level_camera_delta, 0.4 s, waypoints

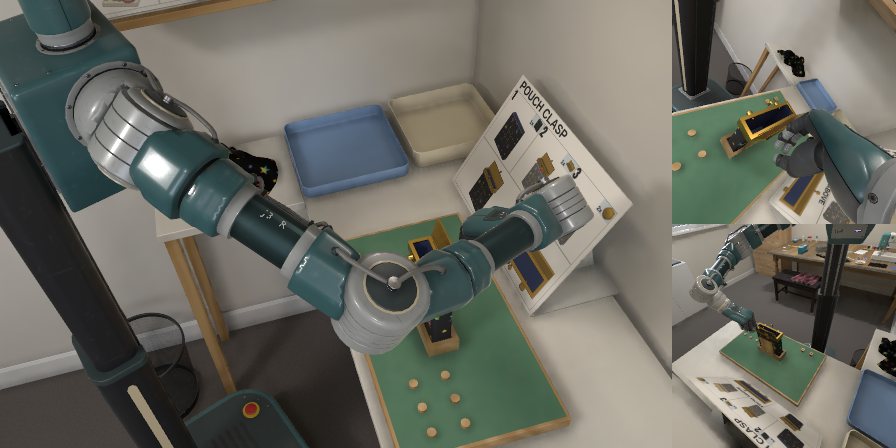R 169 841 697, 0 100 0, -69 0 72, 5, tips 15 37 124, 23 56 125, 6 56 126, -10 40 66, -21 39 60. Base. Camera 1066, -6 72 69, 100 9 0

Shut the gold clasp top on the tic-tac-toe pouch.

R492467506500448500523t500488500i500512500m500512500r500500500l501500499
